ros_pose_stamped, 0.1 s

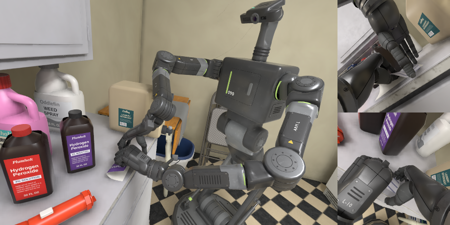R 560 -39 928, 1 11 -99, 74 -67 -7, 69, tips 15 5 125, 21 89 126, 4 89 125, -12 90 122, -28 92 108. L 622 -29 929, 53 -62 -58, -33 48 -81, 0, tips 14 -40 125, 16 -52 126, 6 -44 66, -10 -41 59, -22 -41 54. Camera 765 478 1349, -51 -77 -38, -85 51 11
right_pose: {position: {x: 0.5603, y: -0.0394, z: 0.9280}, orientation: {x: -0.913, y: -0.404, z: -0.025, w: 0.047}}
right_gripper: {position: 0.0690}
right_thumb: {thumb_x: 0.0151, thumb_y: 0.0047, thumb_z: 0.1247}
right_index: {index_x: 0.0212, index_y: 0.0885, index_z: 0.1256}
right_middle: {middle_x: 0.0040, middle_y: 0.0887, middle_z: 0.1247}
right_ring: {ring_x: -0.0124, ring_y: 0.0900, ring_z: 0.1217}
right_little: {little_x: -0.0277, little_y: 0.0916, little_z: 0.1084}
left_pose: {position: {x: 0.6217, y: -0.0294, z: 0.9287}, orientation: {x: -0.286, y: 0.842, z: -0.424, w: 0.173}}
left_gripper: {position: 0.0000}
left_thumb: {thumb_x: 0.0136, thumb_y: -0.0399, thumb_z: 0.1251}
left_index: {index_x: 0.0165, index_y: -0.0522, index_z: 0.1258}
left_middle: {middle_x: 0.0063, middle_y: -0.0437, middle_z: 0.0664}
left_ring: {ring_x: -0.0104, ring_y: -0.0415, ring_z: 0.0591}
left_little: {little_x: -0.0216, little_y: -0.0407, little_z: 0.0537}

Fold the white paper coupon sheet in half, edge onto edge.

right_pose: {position: {x: 0.5590, y: -0.0395, z: 0.9233}, orientation: {x: -0.913, y: -0.404, z: -0.024, w: 0.047}}
right_gripper: {position: 0.0697}
right_thumb: {thumb_x: 0.0152, thumb_y: 0.0044, thumb_z: 0.1247}
right_index: {index_x: 0.0210, index_y: 0.0894, index_z: 0.1256}
right_middle: {middle_x: 0.0040, middle_y: 0.0896, middle_z: 0.1253}
right_ring: {ring_x: -0.0125, ring_y: 0.0895, ring_z: 0.1217}
right_little: {little_x: -0.0279, little_y: 0.0917, little_z: 0.1079}
left_pose: {position: {x: 0.6217, y: -0.0295, z: 0.9307}, orientation: {x: -0.286, y: 0.842, z: -0.425, w: 0.172}}
left_gripper: {position: 0.0002}
left_thumb: {thumb_x: 0.0156, thumb_y: -0.0470, thumb_z: 0.1231}
left_index: {index_x: 0.0175, index_y: -0.0461, index_z: 0.1238}
left_middle: {middle_x: 0.0063, middle_y: -0.0437, middle_z: 0.0674}
left_ring: {ring_x: -0.0104, ring_y: -0.0415, ring_z: 0.0601}
left_little: {little_x: -0.0208, little_y: -0.0403, little_z: 0.0540}
